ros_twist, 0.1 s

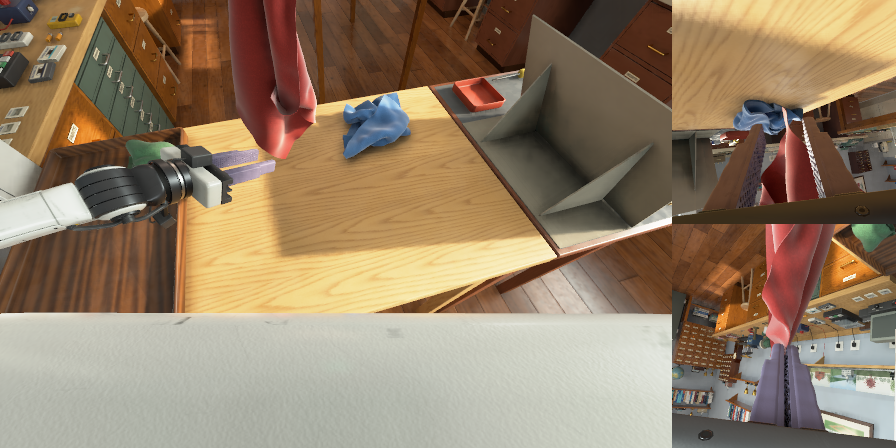R 572 92 470, 60 65 -47, -74 67 0, 2. L 524 160 107, 69 -55 -47, 63 78 0, 40. Base. Head 0 60. Camera 137 0 509, 50 0 -87, 0 -100 0

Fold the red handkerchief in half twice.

right_twist: {linear: {x: 0.000, y: 0.000, z: 0.000}, angular: {x: 0.00, y: 0.00, z: 0.00}}
right_gripper: {position: 0.001}
left_twist: {linear: {x: 0.048, y: -0.035, z: -0.034}, angular: {x: 0.00, y: 0.00, z: 0.00}}
left_gripper: {position: 0.040}
cmd_vel: {linear: {x: 0.000, y: 0.000}, angular: {z: 0.00}}
head: {pan: 0.00, tilt: 0.00}
